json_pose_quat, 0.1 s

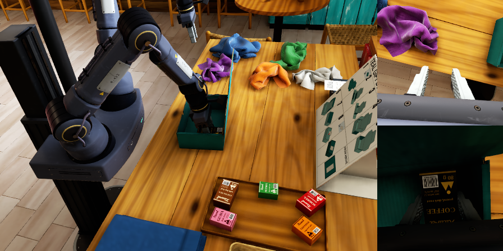R 450 32 33, 26 -1 -97, -4 -100 0, 55. L 353 435 240, 18 0 -98, 0 -100 0, 40. Base. Camera 553 -869 808, -16 76 -63, 99 13 -9
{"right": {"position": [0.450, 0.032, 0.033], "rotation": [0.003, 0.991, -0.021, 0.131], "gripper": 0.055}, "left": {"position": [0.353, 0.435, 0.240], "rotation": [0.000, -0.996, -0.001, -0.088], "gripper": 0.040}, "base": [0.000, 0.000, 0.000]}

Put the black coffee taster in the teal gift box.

{"right": {"position": [0.449, 0.032, 0.032], "rotation": [0.005, 0.991, -0.021, 0.133], "gripper": 0.070}, "left": {"rotation": [0.001, -0.996, -0.001, -0.088]}}
